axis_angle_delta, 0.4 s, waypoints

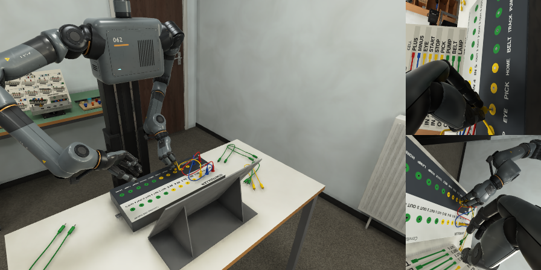R 406 -179 222, 48 57 -67, -76 65 1, 25, tips 17 26 124, 25 67 125, 6 67 124, -13 41 66. L 283 58 96, 34 40 -85, -76 65 0, 2, tips 18 -33 124, 24 -49 124, 6 -53 126, -13 -42 58. Base. Camera 1104 -448 763, -68 57 -46, 63 77 2

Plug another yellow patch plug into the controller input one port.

right position: 0.0 0.0 0.0; gripper: 2.4; thumb: 0.0 0.0 0.0; index: 0.0 0.1 0.0; middle: 0.0 0.0 0.0; ring: 0.0 0.0 0.0
left position: 0.0 -0.1 -0.4; gripper: 0.0; thumb: 0.0 -0.9 -0.3; index: 0.0 0.0 0.0; middle: 0.0 0.8 -0.3; ring: 0.0 0.0 0.0
